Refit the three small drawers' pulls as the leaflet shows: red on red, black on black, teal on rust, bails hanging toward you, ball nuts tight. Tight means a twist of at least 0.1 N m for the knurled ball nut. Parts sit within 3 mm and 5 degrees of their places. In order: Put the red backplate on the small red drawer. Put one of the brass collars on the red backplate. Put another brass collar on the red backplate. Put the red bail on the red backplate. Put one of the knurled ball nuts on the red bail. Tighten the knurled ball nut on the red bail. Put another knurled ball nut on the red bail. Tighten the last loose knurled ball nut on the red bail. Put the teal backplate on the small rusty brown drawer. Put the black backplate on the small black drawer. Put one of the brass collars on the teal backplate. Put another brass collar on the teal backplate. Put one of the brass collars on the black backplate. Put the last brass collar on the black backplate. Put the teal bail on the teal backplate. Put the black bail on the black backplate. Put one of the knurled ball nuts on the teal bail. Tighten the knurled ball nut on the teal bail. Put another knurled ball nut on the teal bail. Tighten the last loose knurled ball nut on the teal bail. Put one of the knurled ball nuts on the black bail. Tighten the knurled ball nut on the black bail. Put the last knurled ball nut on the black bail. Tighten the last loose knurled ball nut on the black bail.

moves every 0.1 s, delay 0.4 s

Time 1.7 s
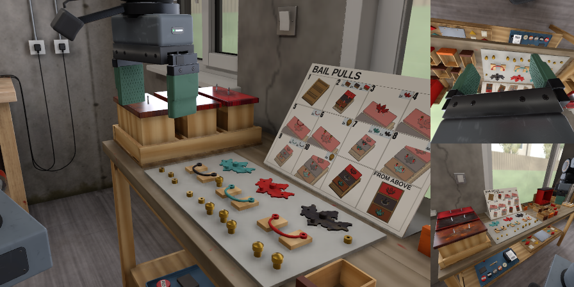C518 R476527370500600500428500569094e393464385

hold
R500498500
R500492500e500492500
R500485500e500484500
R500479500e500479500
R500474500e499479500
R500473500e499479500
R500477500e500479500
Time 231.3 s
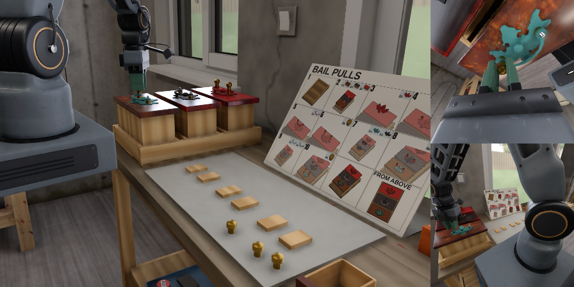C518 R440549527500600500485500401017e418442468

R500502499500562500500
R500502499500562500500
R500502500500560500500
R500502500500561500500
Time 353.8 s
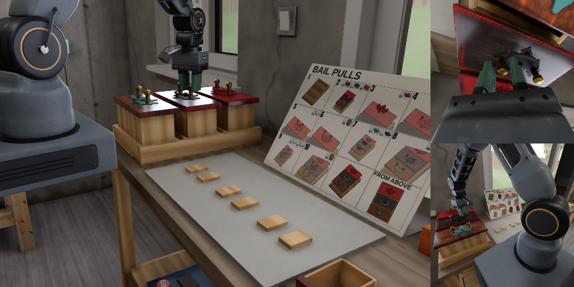C518 R478550526500600500413500550029e436450472

R500500500499438500500
R500500500500438500500
R500500500500438500500
R500500500500437500500
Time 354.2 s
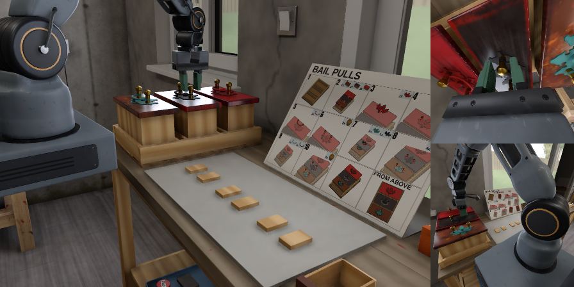C518 R479549526500600500407500463029e436450472

R500500500500438500471
R500500500500438500500
R500500500500442500500
R500500500500464500500
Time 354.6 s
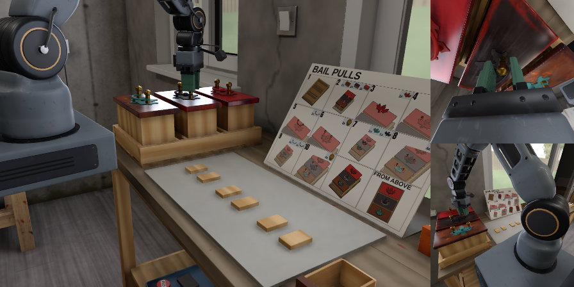C518 R479549526500600500482500402029e436450472

R500500500500485500500
hold
hold
hold
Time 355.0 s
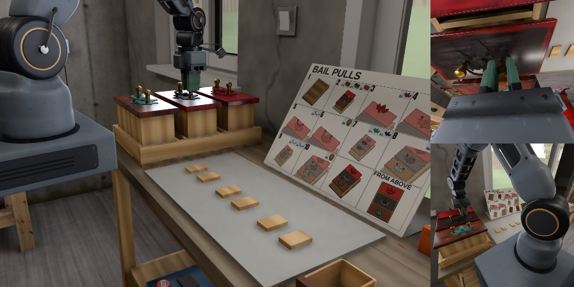C518 R479549527500600500561500421018e436450472

hold
R500500500500525500500
R500500500500550500500
R500500500500561500500
R500500500500562500500
R500500500500563500500
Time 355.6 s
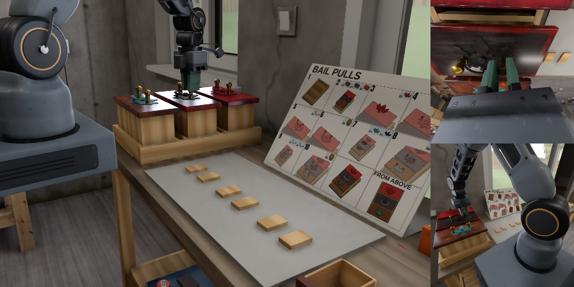C518 R479549527500600500566500425017e436450472

R500500500500563500500
R500500500500563500500
R499500500500562500500
R499500500500561500500
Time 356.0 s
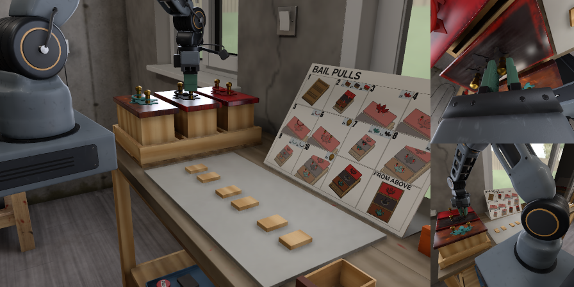C518 R479549526500600500504500400017e436450472

R499500500500562500500
R500500500500563500500
R500500501500563500500
R500500500500563500500
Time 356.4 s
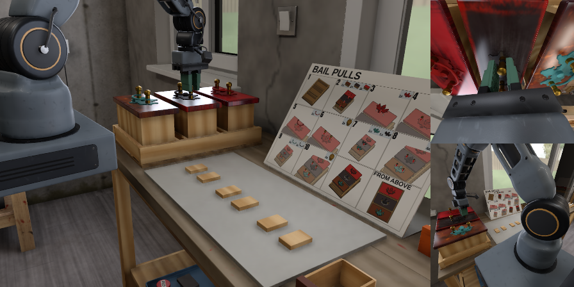C518 R479549526500600500417500444017e436450472

R500500500500562500500
R500500500500562500500
R500500500500562500500
R500500500500562500500
